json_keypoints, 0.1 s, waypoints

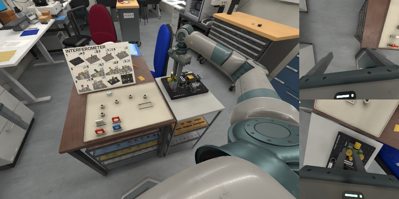R 573 -505 873, -1 -1 -100, 100 1 -1, 25. L 561 330 937, 0 0 -100, -1 -100 0, 128. Camera 123 -41 1339, 58 -34 -74, -50 -86 0
{"right": {"points": [574.3, -504.7, 992.6, 550.9, -505.6, 872.7, 596.0, -505.2, 872.4]}, "left": {"points": [561.5, 329.9, 1057.2, 561.0, 256.0, 937.1, 561.9, 404.0, 937.2]}}

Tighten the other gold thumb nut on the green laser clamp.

{"right": {"points": [574.6, -504.9, 992.9, 555.4, -495.3, 873.0, 591.8, -515.3, 872.7]}, "left": {"points": [561.0, 330.3, 1056.9, 561.1, 256.7, 936.7, 562.0, 404.6, 937.1]}}
